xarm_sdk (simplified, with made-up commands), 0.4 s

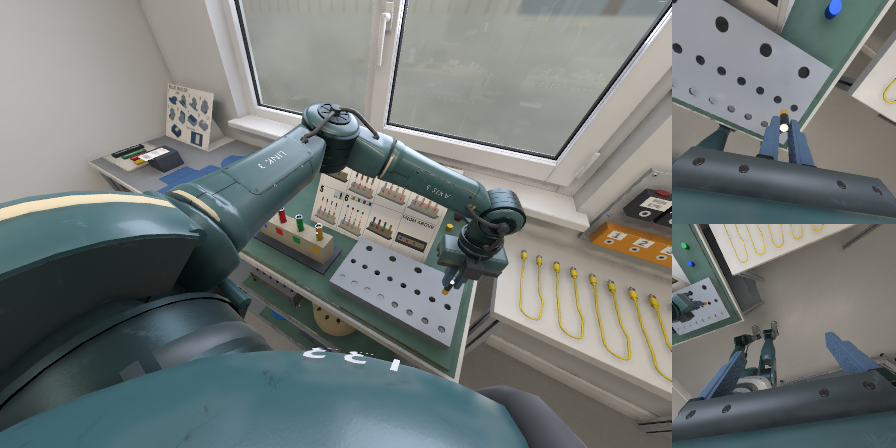R 380 -337 499, 0 0 -100, 0 -100 0, 110. L 473 10 142, 0 0 -100, 36 -93 0, 13. Base. Head 38 44. Camera 94 50 590, 57 44 -70, 61 -79 0
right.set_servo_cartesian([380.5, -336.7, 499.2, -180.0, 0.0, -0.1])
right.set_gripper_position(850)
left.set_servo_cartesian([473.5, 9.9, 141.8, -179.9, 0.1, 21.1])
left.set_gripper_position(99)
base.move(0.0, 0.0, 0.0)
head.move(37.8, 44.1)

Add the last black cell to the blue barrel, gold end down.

right.set_servo_cartesian([380.4, -336.4, 499.3, -180.0, 0.0, -0.1])
left.set_servo_cartesian([459.9, 101.2, 186.6, -179.7, 0.3, 21.2])
left.set_gripper_position(68)
base.move(-0.2, 0.1, 0.0)
head.move(37.6, 44.0)
